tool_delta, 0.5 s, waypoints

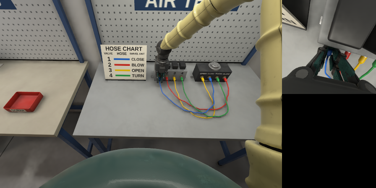R 127 613 641, 0 100 -1, 100 0 -2, 15. Base. Camera 1523, 0 77 64, 100 0 0

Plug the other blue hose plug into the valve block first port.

R513500501500502500492 B500500500
